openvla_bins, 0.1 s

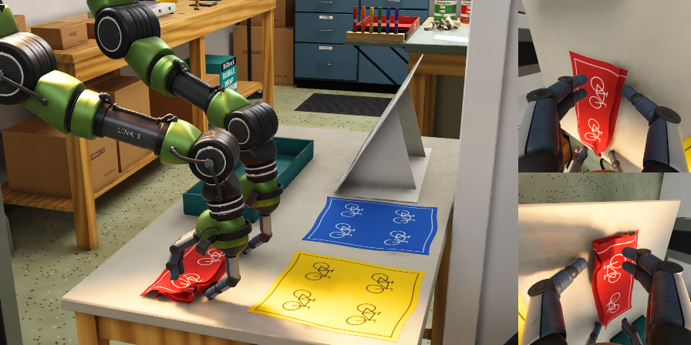R -110 185 1241, -44 78 44, -84 -53 10, 50, tips 0 -35 145, 12 33 147, -12 33 147. L -53 126 1406, -44 78 44, 84 53 -10, 49, tips 0 34 145, 12 -33 147, -12 -33 147. Base. Camera 621, -1 -94 -34

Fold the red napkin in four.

129 125 127 128 128 128 118 128 128 128 128 128 128 128 128 128 129 125 127 128 129 126 117 128 129 128 128 128 128 128 128 128 128 128 128
